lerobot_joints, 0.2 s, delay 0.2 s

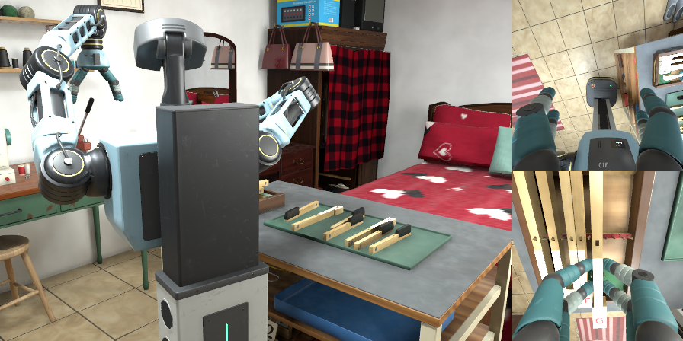R joints -28 125 12 102 -62 65 7, 450 -391 96, 0 0 -100, -98 -20 0, 7, tips 18 -11 131, 19 12 131, -19 12 131, -19 -11 130. L joints 139 2 -111 42 -44 115 -49, 475 60 429, 0 0 -100, 0 -100 0, 112, tips 19 66 131, 19 -66 131, -19 -66 131, -19 66 131. Torso joints 613. Base. Camera -874 406 520, 81 -54 -23, -56 -83 0
{"right_j1.pos": -28.2, "right_j2.pos": 125.5, "right_j3.pos": 11.9, "right_j4.pos": 102.3, "right_j5.pos": -61.7, "right_j6.pos": 65.5, "right_j7.pos": 7.1, "right_grip.pos": 6, "right_thumb_x.pos": 18.3, "right_thumb_y.pos": -11.4, "right_thumb_z.pos": 130.6, "right_index_x.pos": 18.6, "right_index_y.pos": 11.6, "right_index_z.pos": 131.0, "right_middle_x.pos": -18.6, "right_middle_y.pos": 11.8, "right_middle_z.pos": 130.9, "right_ring_x.pos": -18.6, "right_ring_y.pos": -11.1, "right_ring_z.pos": 130.4, "left_j1.pos": 139.0, "left_j2.pos": 2.3, "left_j3.pos": -110.7, "left_j4.pos": 41.7, "left_j5.pos": -43.7, "left_j6.pos": 115.3, "left_j7.pos": -49.1, "left_grip.pos": 100, "left_thumb_x.pos": 18.6, "left_thumb_y.pos": 66.1, "left_thumb_z.pos": 131.0, "left_index_x.pos": 18.6, "left_index_y.pos": -66.1, "left_index_z.pos": 131.0, "left_middle_x.pos": -18.6, "left_middle_y.pos": -66.1, "left_middle_z.pos": 131.0, "left_ring_x.pos": -18.6, "left_ring_y.pos": 66.1, "left_ring_z.pos": 131.0, "t1.pos": 613.2, "forward.pos": 0.0, "left.pos": 0.0, "turn_left.pos": 0.0}

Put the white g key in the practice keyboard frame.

{"right_j1.pos": -28.5, "right_j2.pos": 125.5, "right_j3.pos": 12.0, "right_j4.pos": 102.3, "right_j5.pos": -61.7, "right_j6.pos": 65.1, "right_j7.pos": 7.1, "right_grip.pos": 0, "right_thumb_x.pos": 18.3, "right_thumb_y.pos": -0.2, "right_thumb_z.pos": 126.1, "right_index_x.pos": 18.6, "right_index_y.pos": -8.2, "right_index_z.pos": 121.0, "right_middle_x.pos": -18.6, "right_middle_y.pos": -8.2, "right_middle_z.pos": 120.9, "right_ring_x.pos": -18.6, "right_ring_y.pos": 4.9, "right_ring_z.pos": 123.4, "left_j1.pos": 139.0, "left_j2.pos": 2.3, "left_j3.pos": -110.7, "left_j4.pos": 41.7, "left_j5.pos": -43.7, "left_j6.pos": 115.3, "left_j7.pos": -49.1, "left_grip.pos": 100, "left_thumb_x.pos": 18.6, "left_thumb_y.pos": 66.1, "left_thumb_z.pos": 131.0, "left_index_x.pos": 18.6, "left_index_y.pos": -66.1, "left_index_z.pos": 131.0, "left_middle_x.pos": -18.6, "left_middle_y.pos": -66.1, "left_middle_z.pos": 131.0, "left_ring_x.pos": -18.6, "left_ring_y.pos": 66.1, "left_ring_z.pos": 131.0, "t1.pos": 613.3, "forward.pos": 0.0, "left.pos": 0.0, "turn_left.pos": 0.0}
